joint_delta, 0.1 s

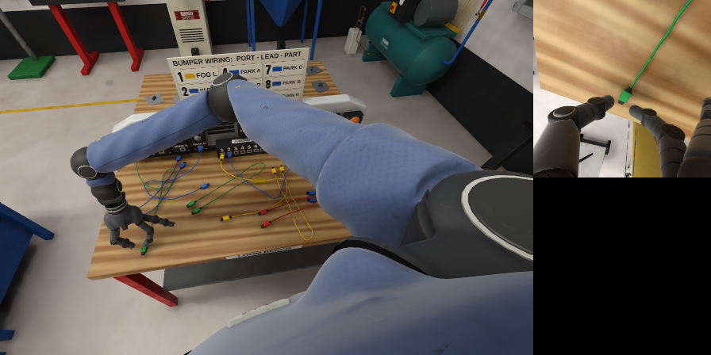R joints 75 3 -104 79 -69 2 -101, 654 198 914, -22 11 -97, -8 -99 -10, 76, tips 0 -24 177, 15 126 155, -15 23 178. Torso joints 944. Base. Head -30 53. Camera 123 -40 1752, 52 -31 -80, -51 -86 0

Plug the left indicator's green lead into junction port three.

R497502496497504500490499t500500500i500500500m500500500 B500500500
